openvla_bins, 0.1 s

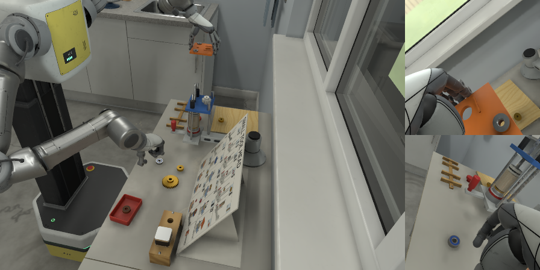R -192 87 1070, -8 74 67, 62 -49 61, 23, tips 15 24 122, 17 78 124, 7 47 80, -11 44 71. L 1 -371 1257, -5 79 61, -98 -16 11, 91, tips 10 2 134, 25 -106 136, 7 -104 136, -11 -106 132. Base. Camera 816, 5 -79 -61

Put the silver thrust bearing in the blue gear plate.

132 123 143 130 135 133 56 128 128 128 128 128 128 128 128 128 128 128 128 128 128 128 128 128 128 187 128 128 128 128 128 128 128 128 128 128 128 128 128 128 128
